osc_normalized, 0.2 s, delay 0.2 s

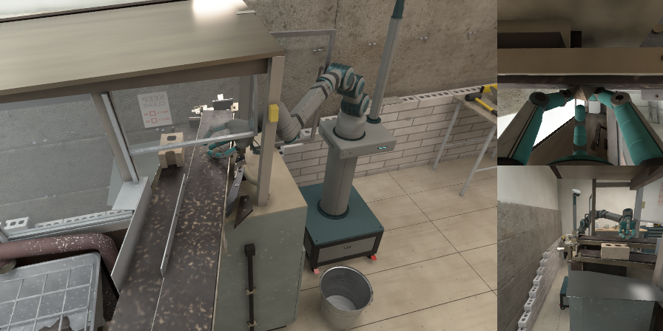R 369 -793 1196, -25 -83 -50, 76 -49 43, 23, tips 0 -19 179, 17 9 179, -23 13 179. Camera 1451 -902 1965, -76 18 -62, 24 97 -2

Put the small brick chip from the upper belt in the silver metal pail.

[-0.001, 0.024, 0.002, 0.006, -0.004, 0.000, 0.74, 0.000, -0.025, -0.011, 0.000, 0.000, 0.000, 0.000, 0.000, 0.000]
